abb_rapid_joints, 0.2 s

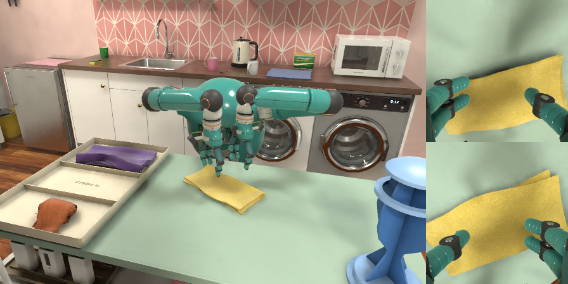R joints 139 24 -74 62 -76 100 28, 533 99 896, -3 1 -100, -74 -67 2, 64, tips 0 -41 146, 12 40 146, -12 40 146. L joints 136 80 -78 117 -69 92 111, 460 181 897, 4 -4 -100, 74 67 0, 65, tips 0 42 146, 12 -40 147, -12 -40 147. Torso joints 281. Base. Camera 1433 367 1408, -88 -26 -41, -29 96 1
T_ROB_R: MoveAbsJ [138.9,23.8,-74.1,61.7,-76.1,99.7,27.6], vmax, fine, tool0;
T_ROB_R: g_MoveTo 64.0;
T_ROB_R: Set_thumb [0.0,-41.2,145.6];
T_ROB_R: Set_index [11.5,39.7,146.4];
T_ROB_R: Set_middle [-11.5,40.0,146.5];
T_ROB_L: MoveAbsJ [136.4,79.8,-78.3,117.1,-68.6,91.9,110.7], vmax, fine, tool0;
T_ROB_L: g_MoveTo 64.5;
T_ROB_L: Set_thumb [0.0,41.5,145.8];
T_ROB_L: Set_index [11.5,-40.1,146.6];
T_ROB_L: Set_middle [-11.5,-40.0,146.8];
Set_torso [281.3];
Set_base [0.0,0.0,0.0];

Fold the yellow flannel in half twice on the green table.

T_ROB_R: MoveAbsJ [138.8,21.4,-73.9,57.4,-76.6,100.4,17.8], vmax, fine, tool0;
T_ROB_R: g_MoveTo 64.1;
T_ROB_R: Set_thumb [0.0,-41.5,145.6];
T_ROB_R: Set_index [11.5,40.1,146.4];
T_ROB_R: Set_middle [-11.5,40.6,146.5];
T_ROB_L: MoveAbsJ [137.8,78.1,-80.6,116.2,-68.2,90.3,118.4], vmax, fine, tool0;
T_ROB_L: g_MoveTo 65.2;
T_ROB_L: Set_thumb [0.0,41.9,145.8];
T_ROB_L: Set_index [11.5,-40.5,146.6];
T_ROB_L: Set_middle [-11.5,-40.4,146.8];
Set_base [-0.1,-0.1,0.0];
